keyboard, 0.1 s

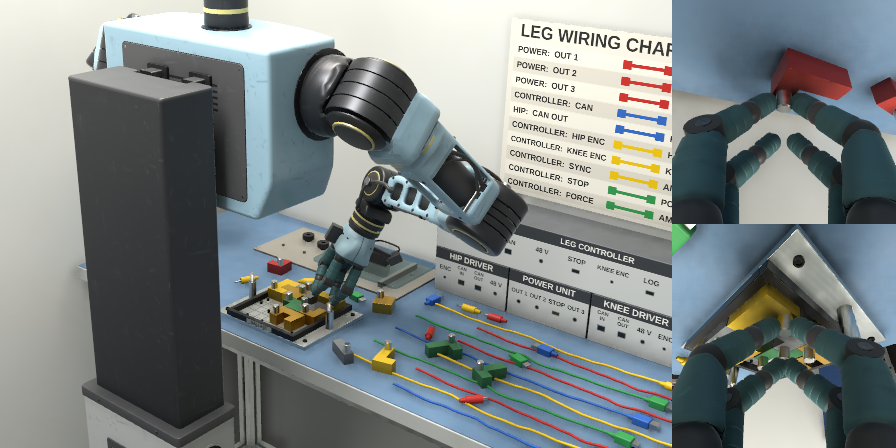R -11 734 1536, -47 88 -2, 11 4 -99, 5, tips 19 -10 130, 19 11 131, -19 5 130, -19 -5 130. L -327 743 1912, -50 85 16, -31 0 -95, 9, tips 19 12 132, 19 -13 132, -19 -10 131, -19 10 131. Base. Camera 787, 0 37 93, 100 -1 0

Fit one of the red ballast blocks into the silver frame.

R> x5 L> x1
